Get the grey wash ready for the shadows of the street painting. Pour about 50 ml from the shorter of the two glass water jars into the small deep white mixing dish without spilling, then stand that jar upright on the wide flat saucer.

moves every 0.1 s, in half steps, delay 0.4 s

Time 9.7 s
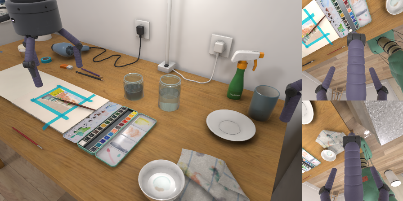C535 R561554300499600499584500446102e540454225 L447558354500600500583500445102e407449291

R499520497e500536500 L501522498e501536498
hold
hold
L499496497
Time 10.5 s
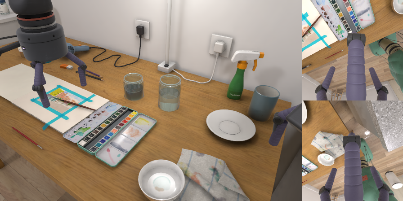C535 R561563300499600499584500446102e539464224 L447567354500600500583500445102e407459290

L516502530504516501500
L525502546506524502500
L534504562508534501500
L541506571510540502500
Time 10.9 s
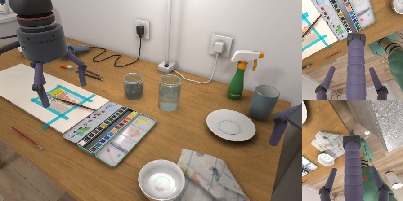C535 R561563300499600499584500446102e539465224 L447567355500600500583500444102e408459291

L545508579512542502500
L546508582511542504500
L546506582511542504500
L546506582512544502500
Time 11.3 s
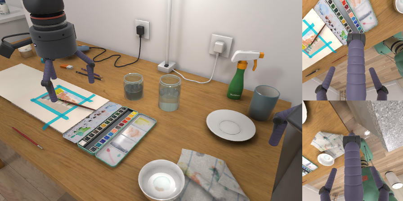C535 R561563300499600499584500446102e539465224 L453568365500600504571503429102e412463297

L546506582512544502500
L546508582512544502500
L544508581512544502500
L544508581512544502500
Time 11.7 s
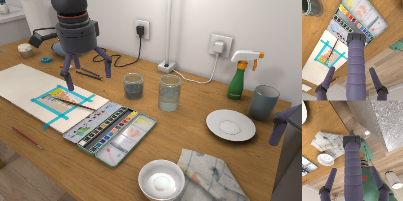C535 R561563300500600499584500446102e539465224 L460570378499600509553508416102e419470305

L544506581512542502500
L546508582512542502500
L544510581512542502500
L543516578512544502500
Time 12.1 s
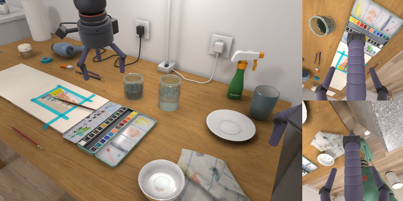C535 R561563300500600499584500446102e539464224 L470572394501599516525515404102e426479313

L541524578512544502500
L539532573512542502500
L532540562510538502500
L525544546510534502500
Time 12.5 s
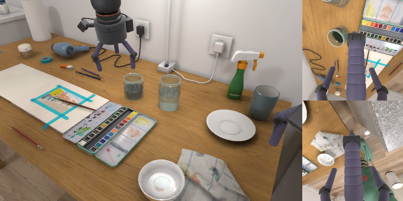C535 R561563300500600499584500446102e539464224 L478574408504598521499521402102e434490320

L515536529508526501500
L507526515506518500500
L502510505
L500504500
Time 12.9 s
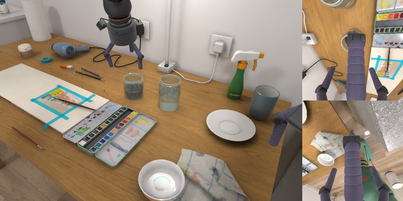C535 R561563300500600499584500446102e539464224 L483580418507597524478525406102e441506326

hold
hold
hold
hold
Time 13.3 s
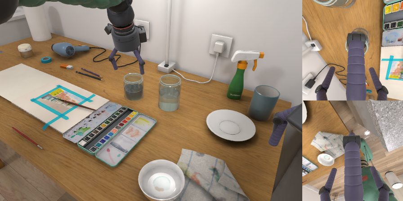C535 R561563300499600499584500446102e539464224 L485585421510596526468528409102e442510327

hold
L500494496
L498492493
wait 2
L500496496
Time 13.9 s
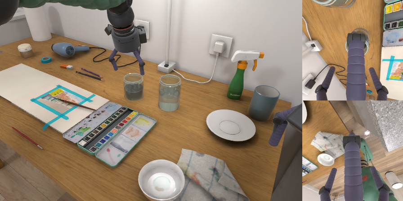C535 R561563300499600499584500446102e539464224 L485585422510596526469528409102e442510327

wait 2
L501504498
L503516503
L505538508
L506558511
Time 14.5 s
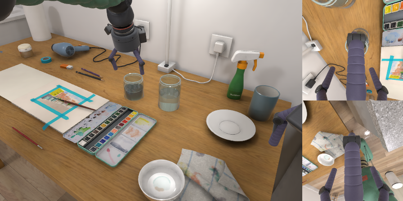C535 R561563300499600499584500446102e539464224 L485585421510596526469528409102e441508327

L505572508
L503574503
L501568498
L500556496
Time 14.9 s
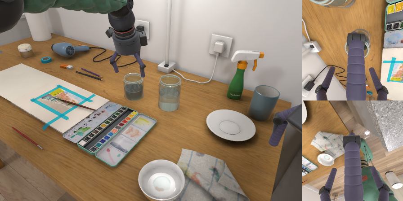C535 R561563300499600499584500446102e539464224 L486591423510596526469528409102e443515328

L500542496
L500526496
L500512496
hold
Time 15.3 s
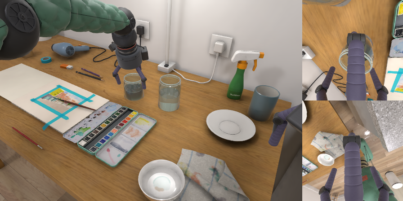C535 R561563300499600499584500446102e539464224 L486604423510596526469528409102e444524329

hold
L500496496500500500460
hold
hold
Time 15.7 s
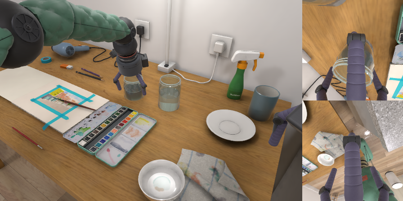C535 R561563300499600499584500446102e539464224 L486608423510596526469528409102e445526329

hold
hold
hold
hold
hold
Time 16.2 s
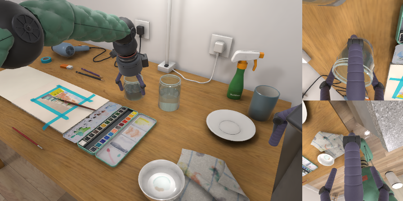C535 R561563300499600499584500446102e539464224 L486607423510596526469528409084e445526329

hold
hold
hold
hold
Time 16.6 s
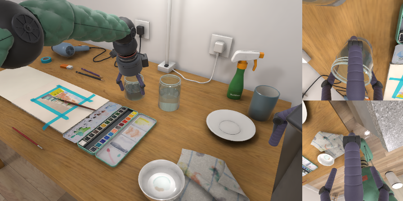C535 R561563300499600499584500446102e539464224 L486607423510596526469528409083e445526329

hold
hold
hold
hold
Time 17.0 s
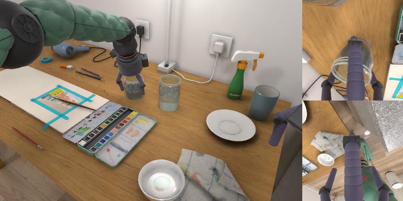C535 R561563300499600499584500446102e539464224 L486607423510596526469528409083e445526329

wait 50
L499498497
hold
hold
hold
hold
hold
hold
hold
L500490496
L498478495
L498456489
L494432481
L490430453501498498500
L485442426500496500500
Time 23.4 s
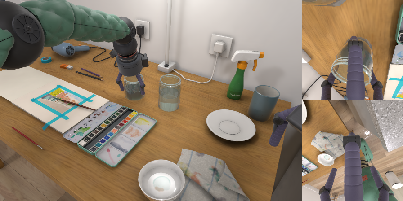C535 R561563300499600499584500446102e539464224 L486607423510596526468528409083e445525329

L484462402500494500500
L487472388500494500500
R501498498 L500484382497492501500
L517488382497492501500
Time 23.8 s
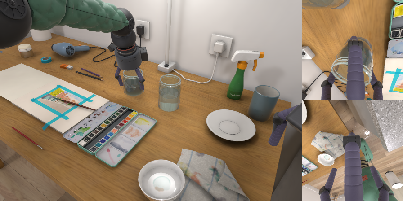C535 R561563300499600499584500446102e539464224 L485598419510596527469529409083e440509327

L542492390497490501500
L562494399498490499500
L579496410498490499500
L588496420498492499500
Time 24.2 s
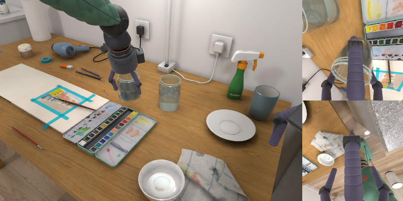C535 R561563300499600499584500446102e539465224 L484595400509596528473529408083e434491319

L594500427500492500500
L596504434500492500500
L590514442
L579524455500496500500
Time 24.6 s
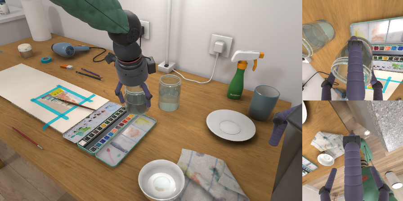C535 R561563300499600499584500446102e539465224 L495594383507596527479528406083e440486313

L558536471500496500500
L539544481
L521542491
L508534495
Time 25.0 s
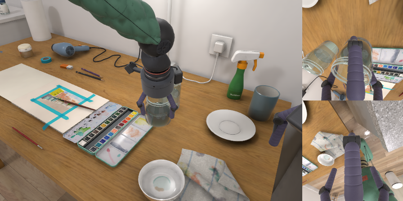C535 R561563300499600499584500446102e539465224 L511596372506596527483528406083e451488310

L501524498
L498516499
L498508499
hold
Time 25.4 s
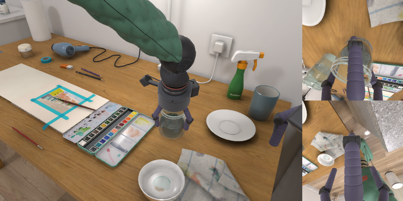C535 R561563300499600499584500446102e539464224 L518605369505596527484528405083e457494311

hold
hold
hold
hold
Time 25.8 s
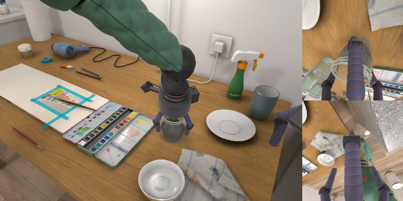C535 R561563300499600499584500446102e539464224 L518607369505596527484528405083e457496312

hold
hold
hold
hold
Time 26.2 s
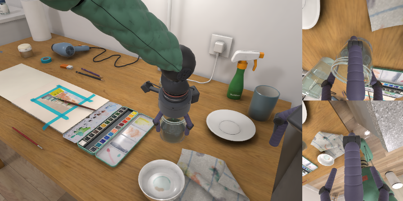C535 R561563300499600499584500446102e539465224 L518607369505596527484528405083e457496312

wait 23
L499500497500500500519
hold
hold
hold
hold
hold
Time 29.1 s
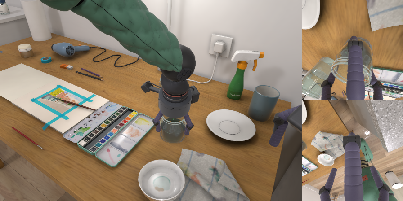C535 R561563300499600499584500446102e539465224 L518608369505596527484528405087e457496312

L498498499498500499500
L498498499496500500500
L498498499491498501500
L497498497481496504500
L498498495473496505500
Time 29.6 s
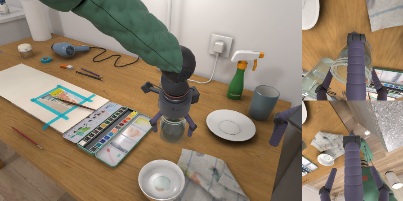C535 R561563300499600499584500446102e539465224 L518608369505596527484528405102e457496312

L498500493466496504500
L501500492467496502500
L501498492473498503500
L500498494482498502500
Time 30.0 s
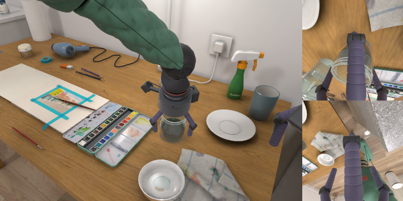C535 R561563300499600499584500446102e539465224 L518608369503598520485520403102e458498313

L500496496
hold
hold
L498496499500500500460
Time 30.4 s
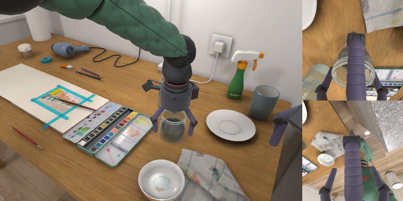C535 R561563300499600499584500446102e539464224 L518608368501600502487502401102e460504316

hold
hold
hold
hold
hold
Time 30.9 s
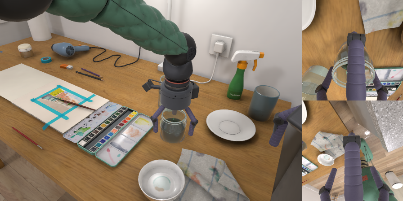C535 R561563300499600499584500446102e539464224 L518608368501600500487500401102e460504316

hold
hold
hold
hold
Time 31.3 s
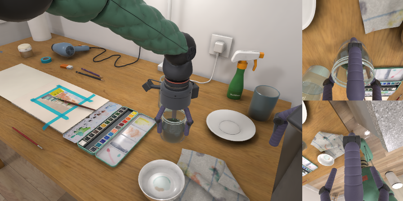C535 R561563300499600499584500446102e539465224 L518608368501600500487500401076e460504316

hold
hold
L498498499
L497500501
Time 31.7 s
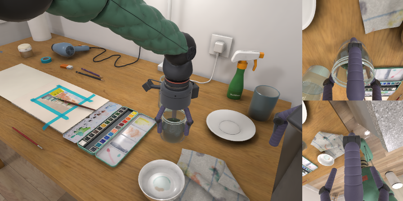C535 R561563300499600499584500446102e539465224 L518608368501600500487500401076e460504316

hold
hold
L498492499
L499482497
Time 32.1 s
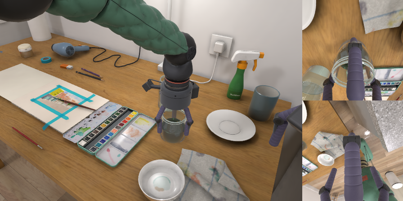C535 R561563300499600499584500446102e539465224 L518608368501600500487500401076e460504316

L498462493
L496440488503500499500
L491428473513498499500
L486426458524498498500
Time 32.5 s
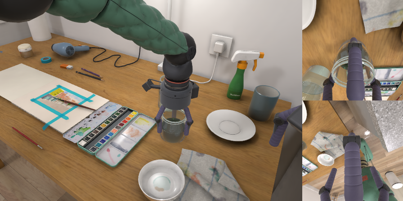C535 R561563300499600499584500446102e539465224 L518608368501600499487499401076e460504316

L484438447533496498500
L483450444537496497500e474414451
L483464444537496497500
L485470445536498496500
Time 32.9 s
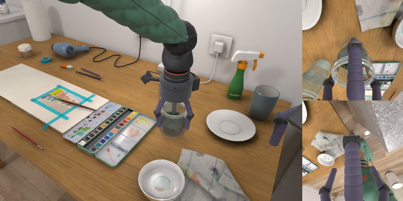C535 R561563300499600499584500446102e539464224 L517598365501600506488506401076e456493312

L485474445536498496500
L485478443536496496500
L484480440537496497500
L483482442537496497500
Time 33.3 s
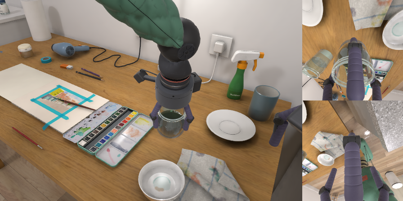C535 R561563300499600499584500446102e539465224 L514591355503596529490529405076e451479303

L483486442534498496500
L486492447529498496500
L487502455525498497500
L491512462520498497500
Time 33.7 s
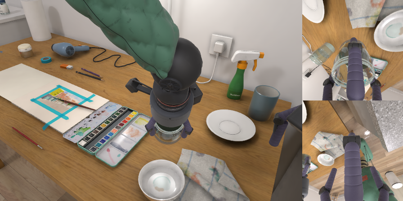C535 R561563300499600499584500446102e539465224 L511588344504585552493552415076e449473294

L492516476513498499500
L494512487509498499500
L495506496
hold
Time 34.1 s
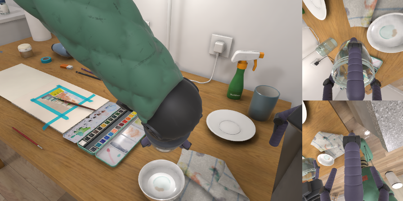C535 R561563300499600499584500446102e539465224 L509589337505578563495563423076e451474288

hold
hold
hold
hold
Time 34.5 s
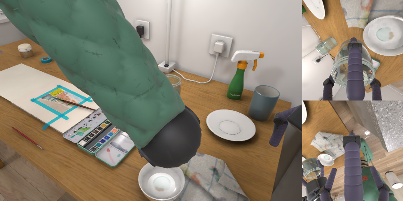C535 R561563300499600499584500446102e539465224 L509591336505575566496566425076e452475288

hold
hold
hold
L497498497506500500500
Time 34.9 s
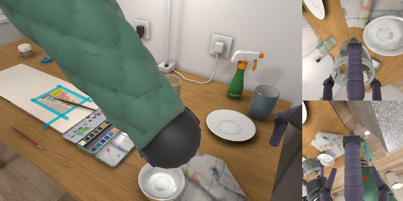C535 R561563300499600499584500446102e539465224 L509591336505575566496566425076e452475288

L495502496513500499500
L494508493522500498500
L493510491527500497500
L494510489526500499500
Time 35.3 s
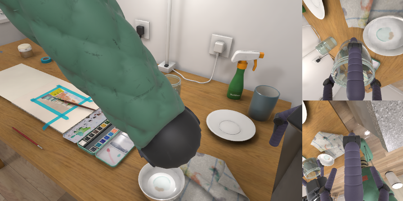C535 R561563300499600499584500446102e539465224 L509591336504575566496566425076e453475288

L495506492522502498500
L496502494516502498500
L498498495511500498500
L500496496511500500500
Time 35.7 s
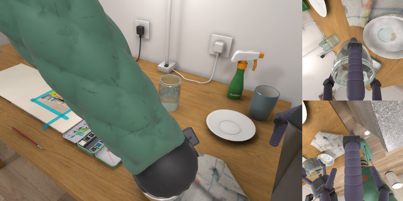C535 R561563300499600499584500446102e539465224 L508593335505565576497576435076e456480287

L500496496511500500500
L499498497511500500500
L497496497509500499500
L497498497509500499500
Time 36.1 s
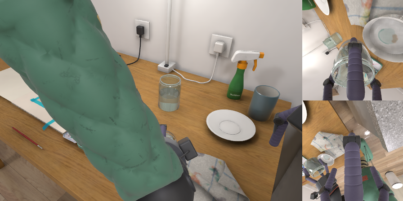C535 R561563300499600499584500446102e539465224 L508594334506558581497581442076e459483286

L498496495509500499500
L500498496509500499500
L500496496509500499500
L497498497509500499500
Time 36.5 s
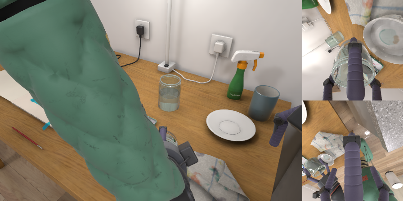C535 R561563300499600499584500446102e539465224 L508594334506553585497585447076e460485285

L497496497511500500500
L497498497511500500500
L497496497511500500500
L498498495509500499500
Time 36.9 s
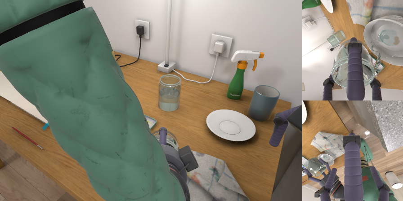C535 R561563300499600499584500446102e539465224 L508594333506549587497587451076e462487285

L498496495509500499500
L500498496509500499500
L499498497509500499500
L499498497509500499500
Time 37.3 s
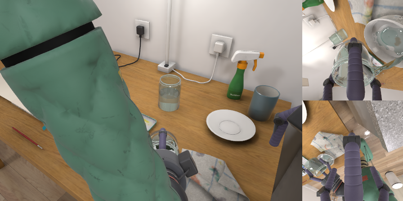C535 R561563300499600499584500446102e539465224 L507594333506543590497590457076e464490285

L497498497509500499500
L497498497509500499500
L497498497509500499500
hold
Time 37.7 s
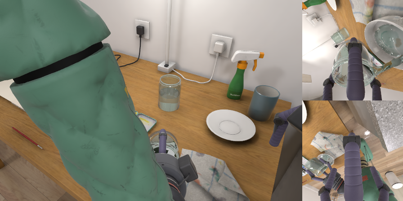C535 R561563300499600499584500446102e539465224 L508594332507539592498592461076e466492284

hold
hold
hold
L500496500494500500500
